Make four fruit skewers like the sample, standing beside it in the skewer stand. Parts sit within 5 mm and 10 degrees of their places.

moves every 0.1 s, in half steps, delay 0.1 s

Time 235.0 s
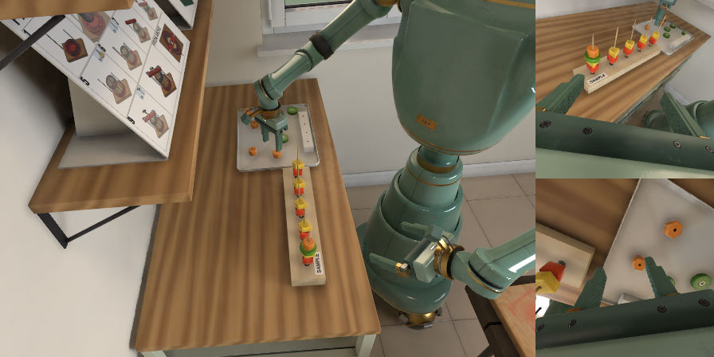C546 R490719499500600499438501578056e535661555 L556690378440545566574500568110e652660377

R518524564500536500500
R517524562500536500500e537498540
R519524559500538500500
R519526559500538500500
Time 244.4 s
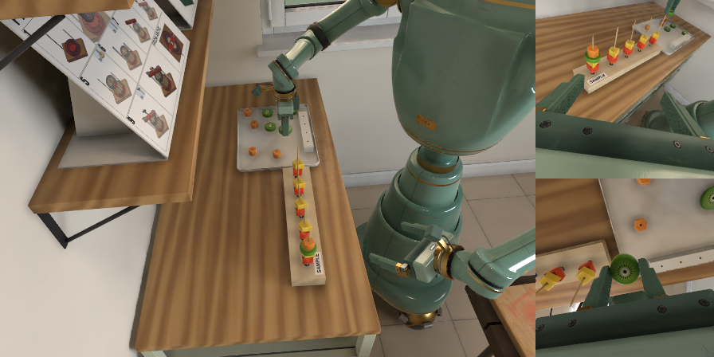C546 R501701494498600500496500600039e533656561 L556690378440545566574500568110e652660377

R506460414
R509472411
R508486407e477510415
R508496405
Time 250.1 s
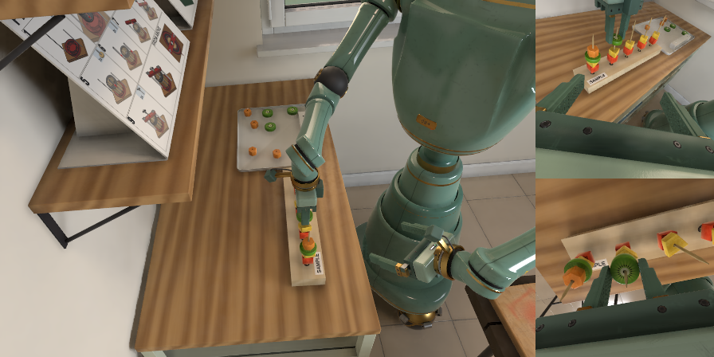C546 R511708412499600500497500600039e533651481 L556690378440545566574500568110e652660377

R500512500
R500510502
R500510502
R500510500
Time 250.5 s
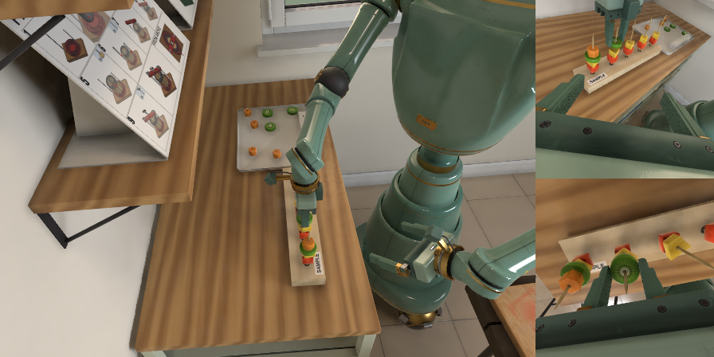C546 R511711412499600500497500600039e534651480 L556690378440545566574500568110e652660377

R502510500
R502508500
R500508500
R500508500
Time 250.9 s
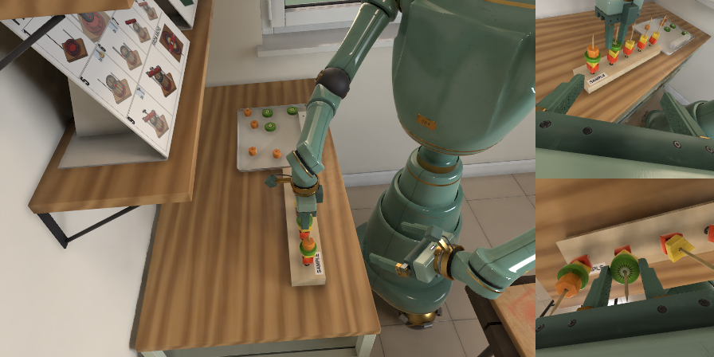C546 R511713411499600500497500600039e534651480 L556690378440545566574500568110e652660377

R500506500
R500504502
R500504502
hold
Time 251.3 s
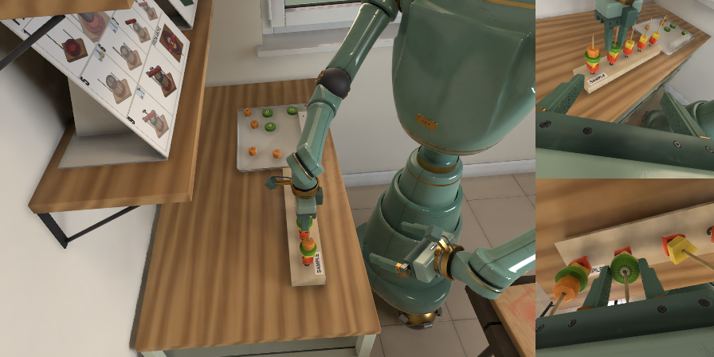C546 R511715411499600500497500600039e535651480 L556690378440545566574500568110e652660377

R500500500
hold
hold
R500498500500500500515
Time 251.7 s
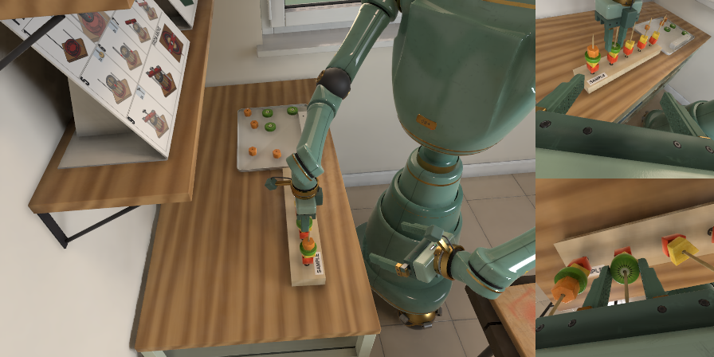C546 R510715411499600500497500600039e535651480 L556690378440545566574500568110e652660377

hold
hold
hold
hold
R499490502
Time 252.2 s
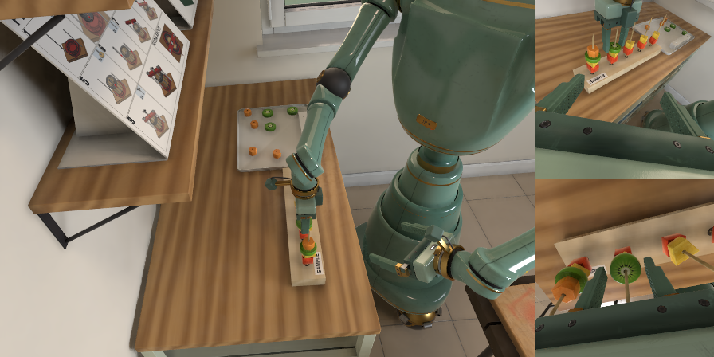C546 R510715411499600500497500600054e535651479 L556690378440545566574500568110e652660377

R495476503
R484468502
R473466500
R468468497
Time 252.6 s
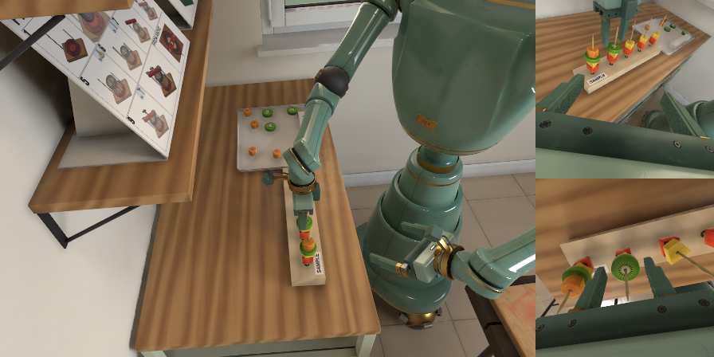C546 R508710412499600500497500600054e534650480 L556690378440545566574500568110e652660377

R468470497
R477480499
R490490500
hold
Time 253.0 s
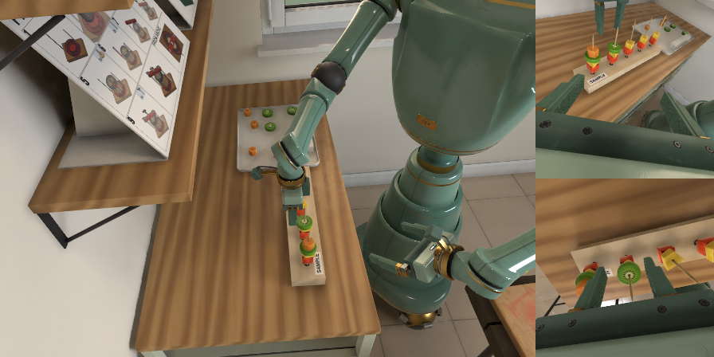C546 R502705411499600500497500600054e531646478 L556690378440545566574500568110e652660377

hold
R499500502
R486500510
R472500519
R456500531
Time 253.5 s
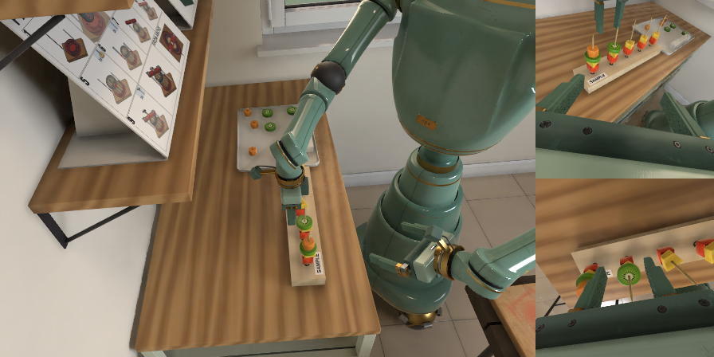C546 R501705412499600500497500600054e530645478 L556690378440545566574500568110e652660377

R449502545
R460504563
R473508581
R487512588
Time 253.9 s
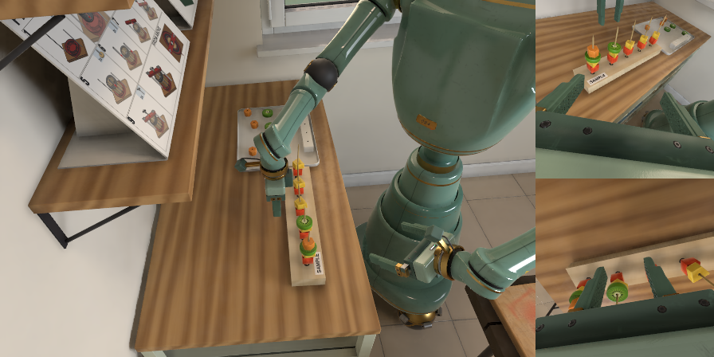C546 R492705421499600500497500600054e526647486 L556690378440545566574500568110e652660377

R494512592
R498512591
R498512593
R496512594
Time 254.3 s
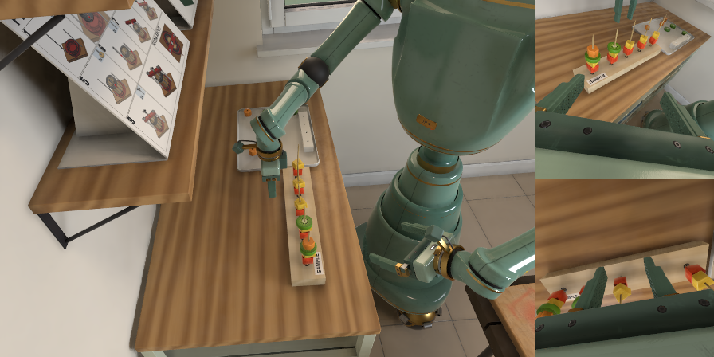C546 R489708441498600499497501600054e523656505 L556690378440545566574500568110e652660377

R495512598
R497512596
R497514596
R499516595
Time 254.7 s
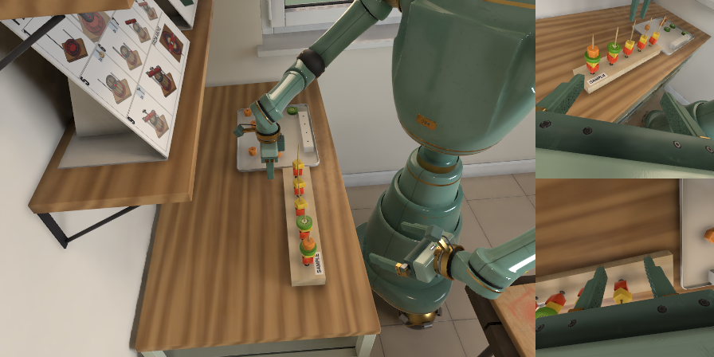C546 R488710461498600499497501600054e523659525 L556690378440545566574500568110e652660377

R500516593
R499514595
R496514594
R496518592
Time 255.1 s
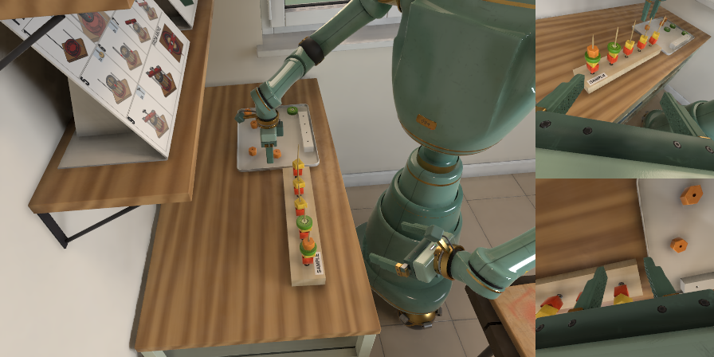C546 R488714481498600499497501600054e526658544 L556690378440545566574500568110e652660377

R497522589
R499524589
R501524588
R503526588
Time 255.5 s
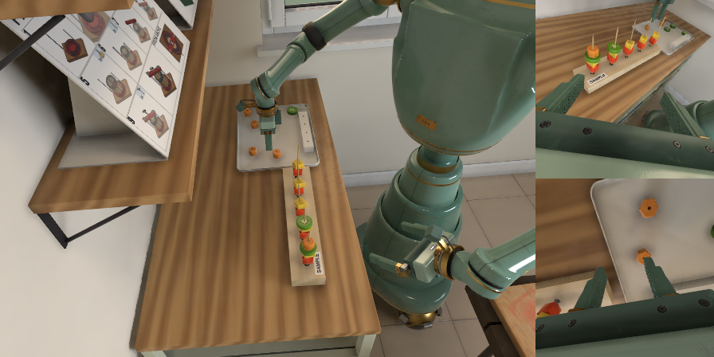C546 R487719501499600499497501600054e529654560 L556690378440545566574500568110e652660377

R504526590
R504526592
R504528590
R501528588
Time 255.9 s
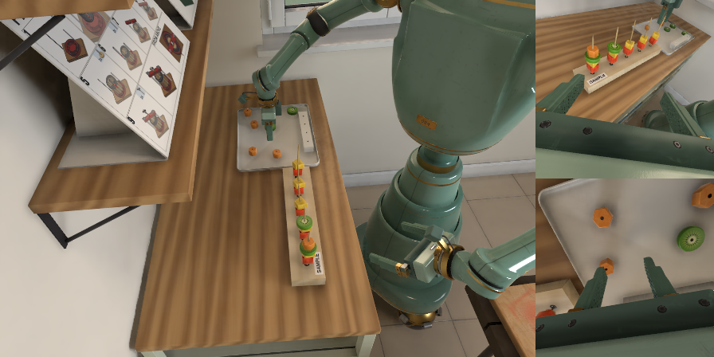C546 R487724520499600499497501600054e534647572 L556690378440545566574500568110e652660377

R499526587
R497524581e518486524
R497522573
R500518558
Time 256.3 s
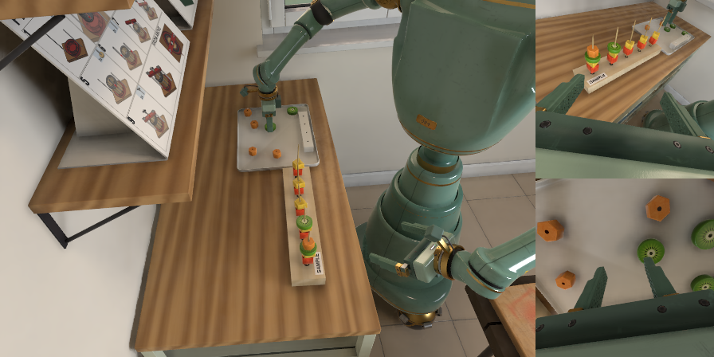C546 R487730539499600499497501600054e538643579 L556690378440545566574500568110e652660377

R502512543
R501506522
hold
hold
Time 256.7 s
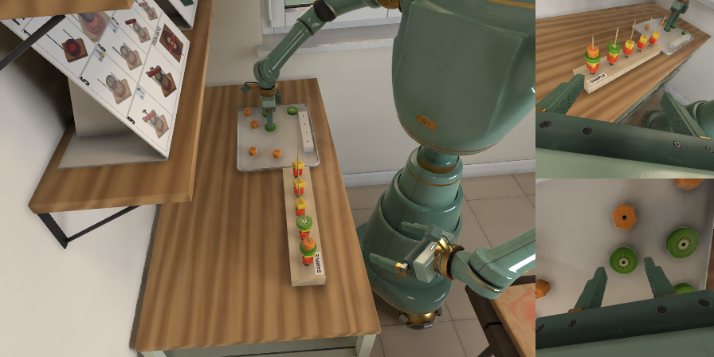C546 R487733548499600499497501600054e540641582 L556690378440545566574500568110e652660377

hold
R500508498
R500516498
R500520498500498498500
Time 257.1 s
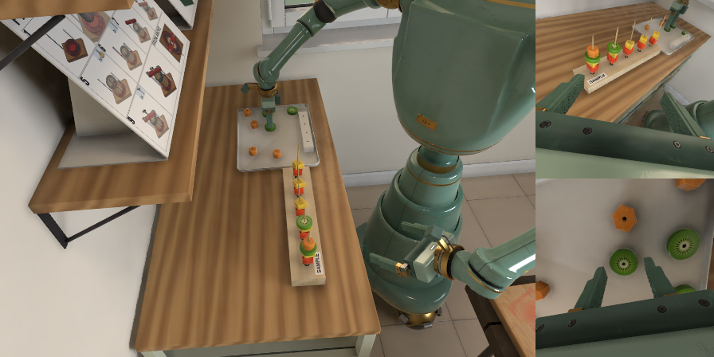C546 R487734548499600500497500600054e540642581 L556690378440545566574500568110e652660377

R500522498
R500522498
R501518498
R500510500
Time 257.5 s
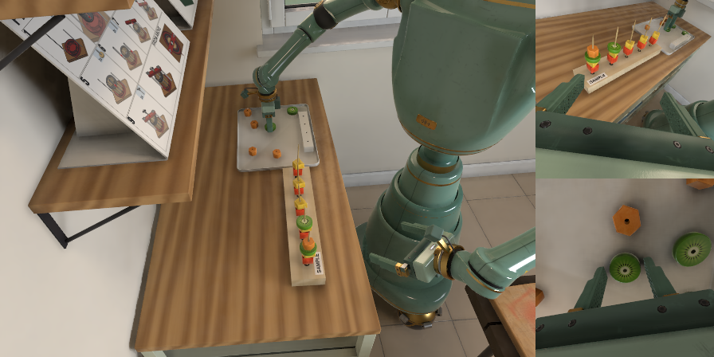C546 R487739548500600499496501600054e541646578 L556690378440545566574500568110e652660377

R500504500
hold
R500498500500500500497
R500498500500500500496
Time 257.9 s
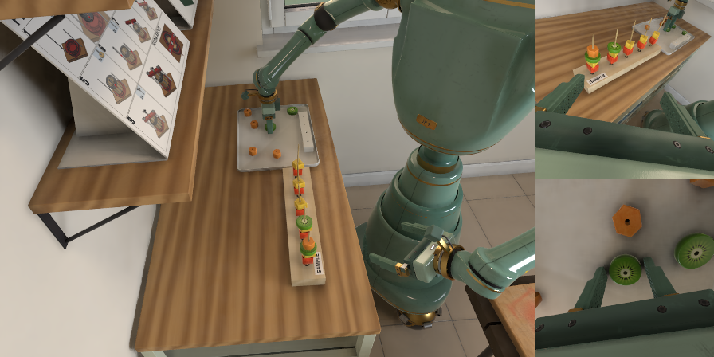C546 R487740548500600499496501600053e541647578 L556690378440545566574500568110e652660377

hold
R502500500500500500497
hold
R500500500500500500497
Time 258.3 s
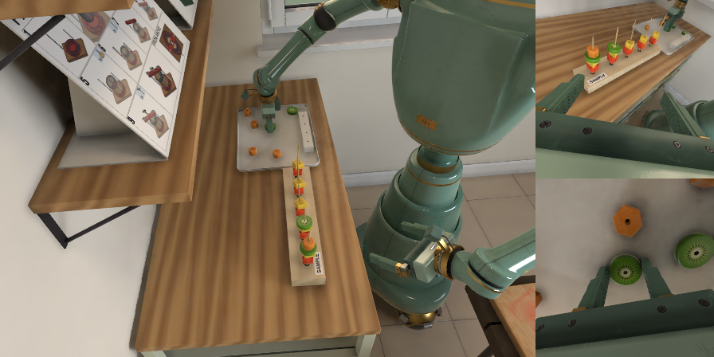C546 R487740548500600499496501600047e541647578 L556690378440545566574500568110e652660377

hold
R500498500500500500497
hold
hold
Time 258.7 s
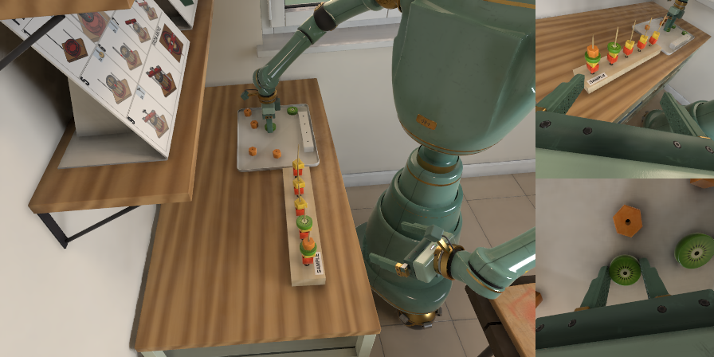C546 R487740547500600499496501600043e541647577 L556690378440545566574500568110e652660377

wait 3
R500500500500500500497
R500500500500500500496
R502500500500500500509
R502500500500500500497
hold
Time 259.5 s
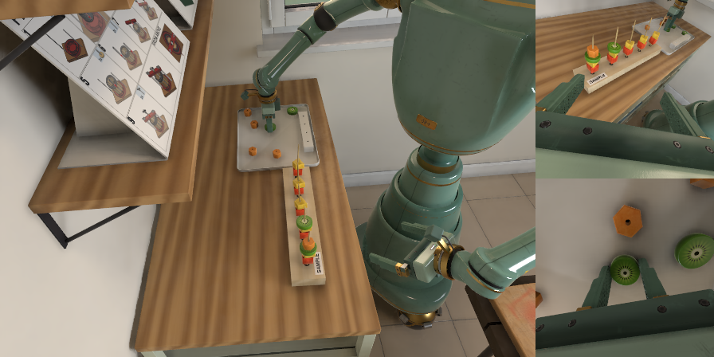C546 R487740547500600499496500600040e541647577 L556690378440545566574500568110e652660377

hold
R500500502500500500496
R500498502500500500509
R500498500500500500497
R500500500500500500509
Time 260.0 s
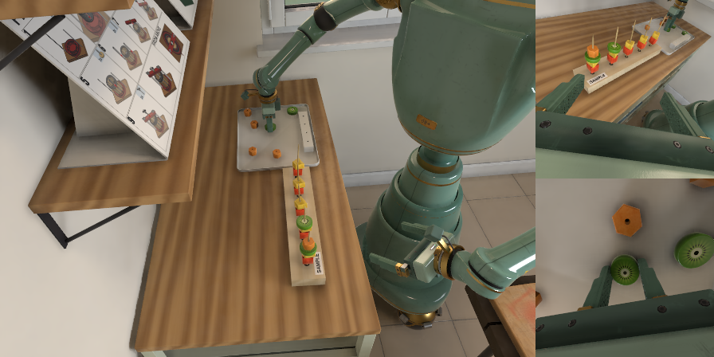C546 R487740548500600500496500600038e541647578 L556690378440545566574500568110e652660377

R500498500
R500482500
R500464500
R501450489
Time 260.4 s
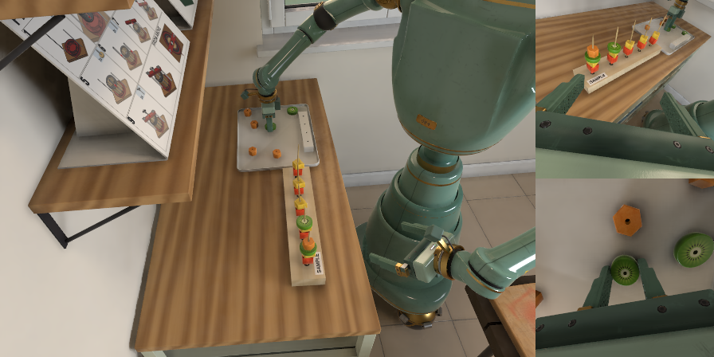C546 R487739548500600500496500600038e540646578 L556690378440545566574500568110e652660377

R504446474500500500500
R506448449
R509452430
R511454419
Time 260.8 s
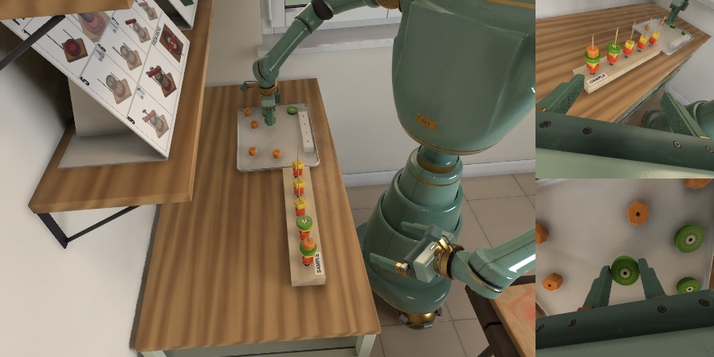C546 R487728542499600500496500600038e538639581 L556690378440545566574500568110e652660377

R513456419e483512480
R511454419
R512456423
R509454421
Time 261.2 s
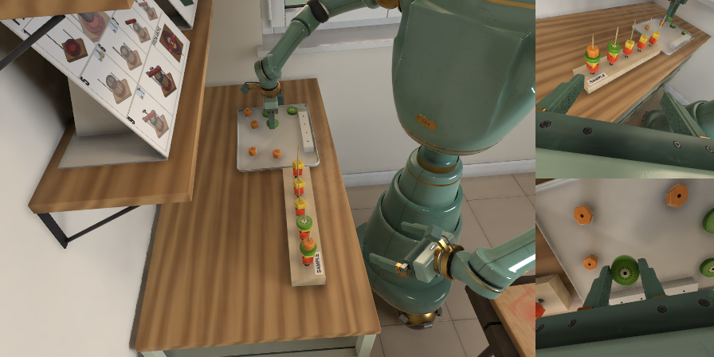C546 R490718524499600500496500600038e534640577 L556690378440545566574500568110e652660377

R511454421
R511454421
R511454421
R511454421
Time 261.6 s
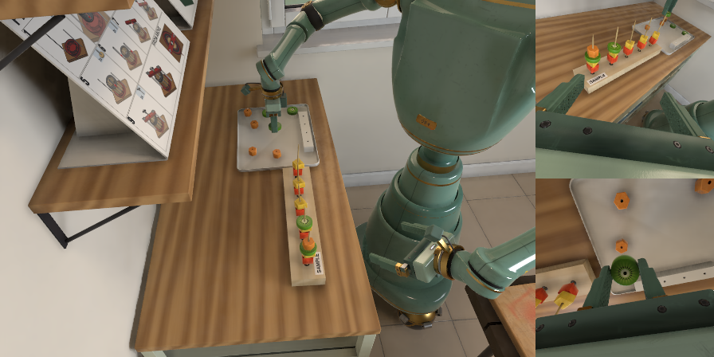C546 R492708507499600500496500600038e528643570 L556690378440545566574500568110e652660377

R509454420
R508458418e472520435
R512464417
R512474415
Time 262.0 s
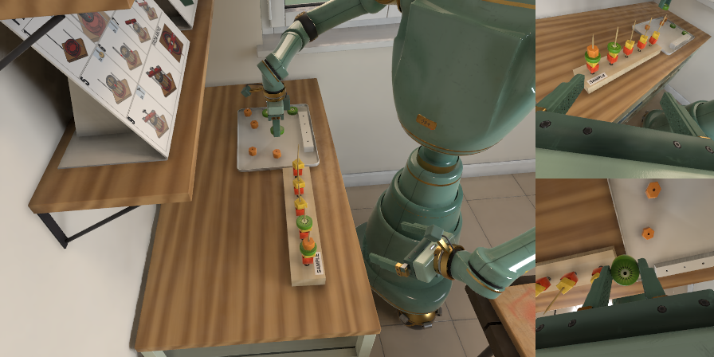C546 R494699490499600500496500600038e522647557 L556690378440545566574500568110e652660377

R509482413
R511488411
R514490408e492516411
R514490406
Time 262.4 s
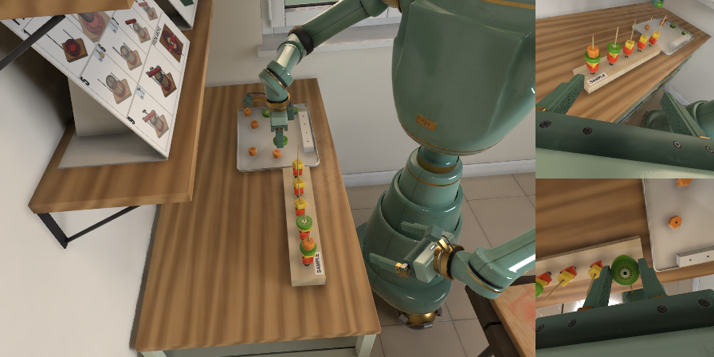C546 R497694471500600500496500600038e517650539 L556690378440545566574500568110e652660377

R512488408
R513490410
R515494410
R513498419e513502420
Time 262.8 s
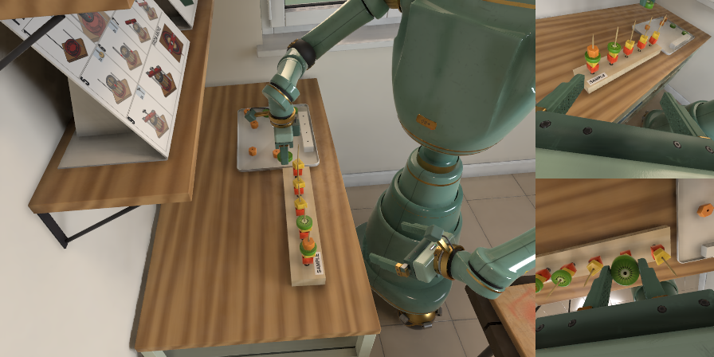C546 R499692451500600500496500600038e516651520 L556690378440545566574500568110e652660377

R510500432
R507500445
R504500458
R502500477
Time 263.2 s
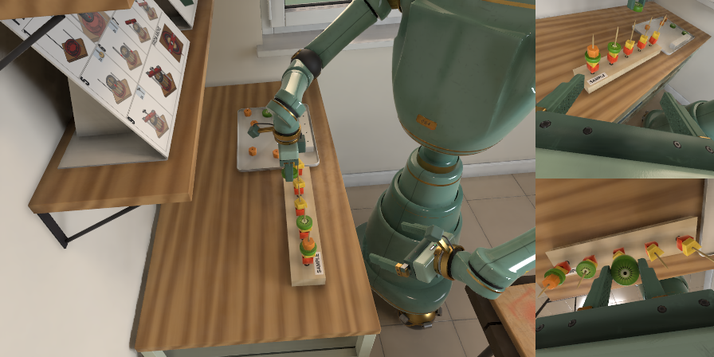C546 R502692435500600500496500600038e518650504 L556690378440545566574500568110e652660377

hold
hold
hold
hold
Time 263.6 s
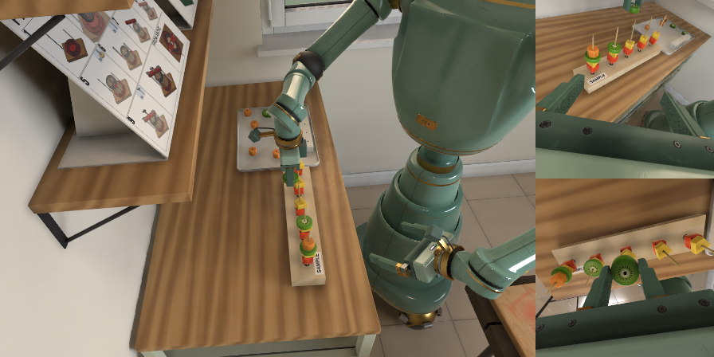C546 R502692432499600500496500600038e519650502 L556690378440545566574500568110e652660377

hold
R502500501
R507502502
R511502503
R513502503
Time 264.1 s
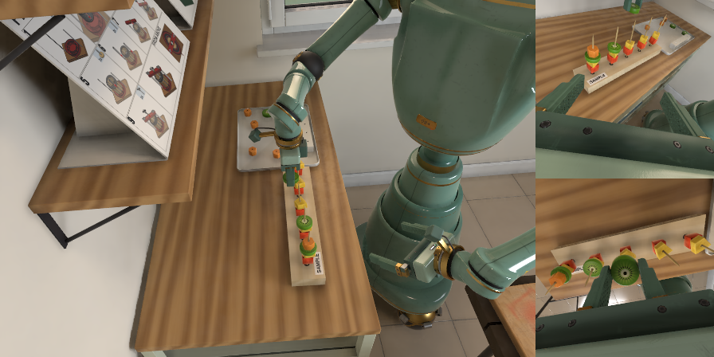C546 R503693432499600500496500600038e519650502 L556690378440545566574500568110e652660377

R513502501
R511502501
R511504501
R511504501
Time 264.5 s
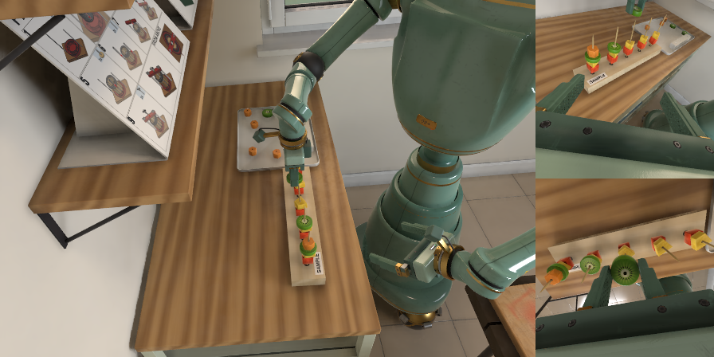C546 R505693433499600500496500600038e520651503 L556690378440545566574500568110e652660377

R510504500
R508506500
R506508501
R504510501
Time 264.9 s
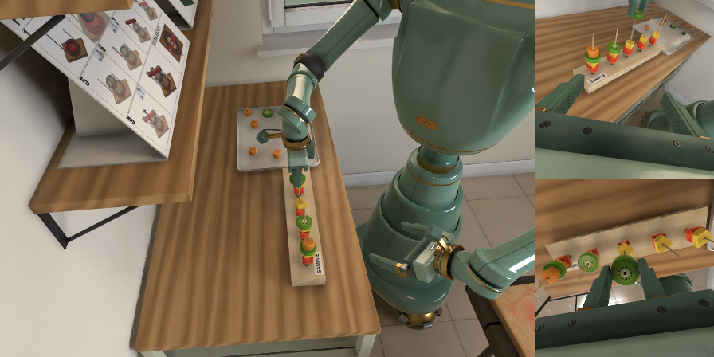C546 R507695433499600500496500600038e520652503 L556690378440545566574500568110e652660377

R502510500
R502508500
R500508500
R500508502
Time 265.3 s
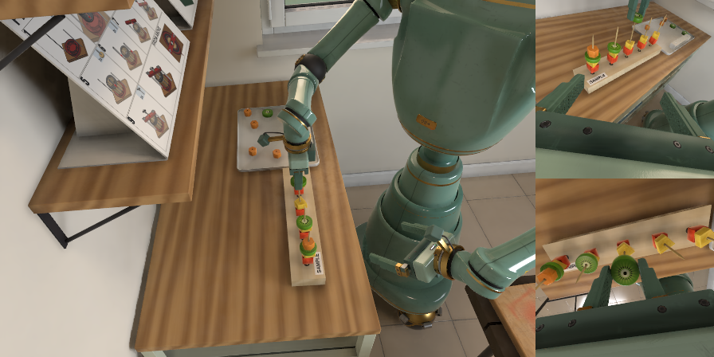C546 R508697432500600500496500600038e521653503 L556690378440545566574500568110e652660377

R500506500
R500508500
R502510500
R502510501
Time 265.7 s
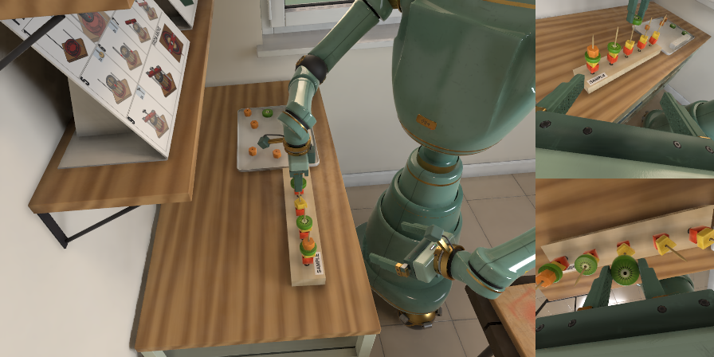C546 R507699432500600500496500600038e522653503 L556690378440545566574500568110e652660377

R502510501
R502510501
R502510500
R504510499
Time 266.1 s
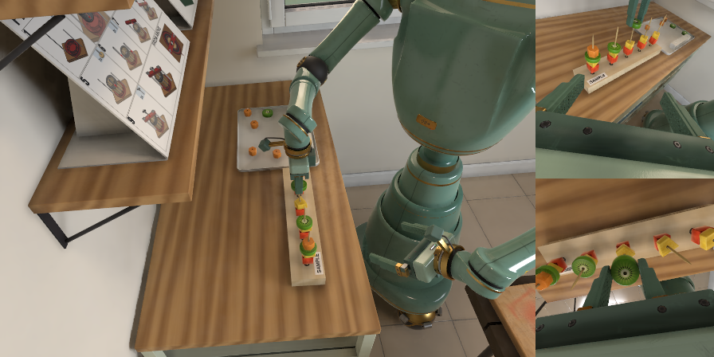C546 R508701432500600500496500600038e523654503 L556690378440545566574500568110e652660377

R504510499
R504510499
R503510497
R503510497
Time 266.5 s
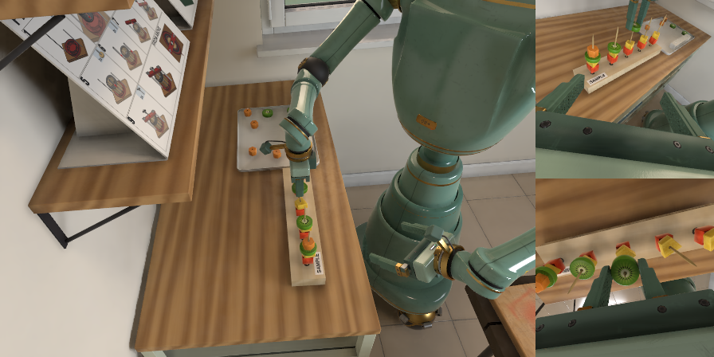C546 R508704432499600500496500600038e523655503 L556690378440545566574500568110e652660377

R504510499
R504510499
R504510499
R502510500
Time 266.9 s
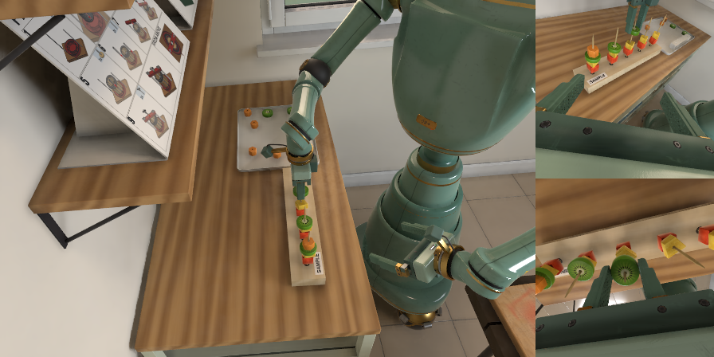C546 R509706432500600500496500600038e524656502 L556690378440545566574500568110e652660377

R500510502
R500510502
R500510500
R502510500
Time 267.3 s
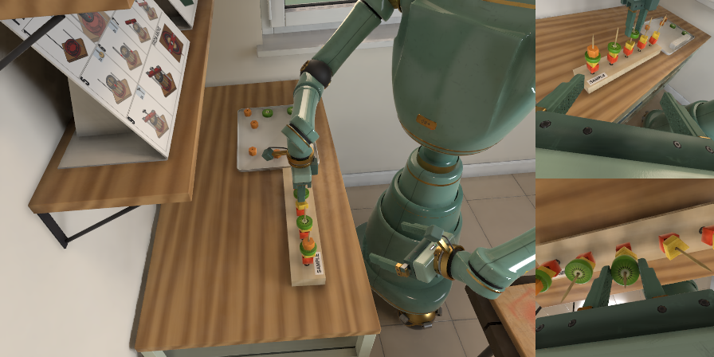C546 R509709432500600500496500600038e525657502 L556690378440545566574500568110e652660377

R502510500
R502512501
R502512501
R500510502
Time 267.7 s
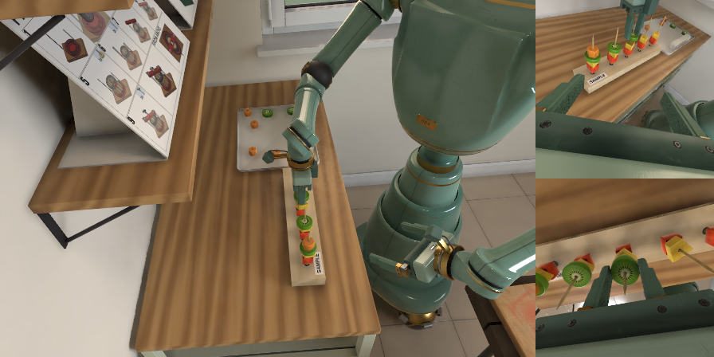C546 R510711431500600500496500600038e526658502 L556690378440545566574500568110e652660377

R500510500
R500512500
R500510500
R500508502
